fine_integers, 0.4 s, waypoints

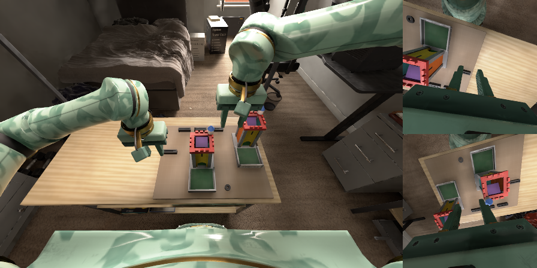R 406 -93 280, 1 2 -100, -1 100 2, 42. L 347 149 207, 0 0 -100, -6 100 0, 30. Base. Head 0 53. Camera 133 0 586, 60 0 -80, 0 -100 0
40595,-9289,27966,-212,31302,275,4235,34660,14919,20684,-865,31382,-73,3042,0,0,0,-9,9244

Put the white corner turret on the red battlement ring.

37537,-13658,26147,-207,31376,104,4235,34693,14919,20680,-865,31381,-59,3042,9,-3,-1,11,9240
